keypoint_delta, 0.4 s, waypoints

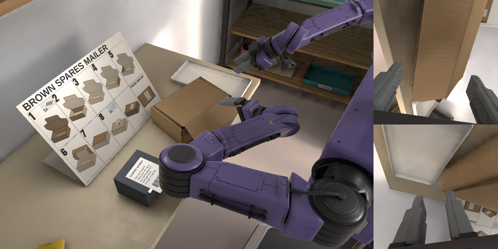R 169 646 884, -68 68 28, -11 29 -95, 30. L 124 701 690, -57 52 63, -36 -85 38, 90. Base. Camera 794, -2 73 68, 100 2 0

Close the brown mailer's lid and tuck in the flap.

R500500500499502495500499504 L481511521 B500500500
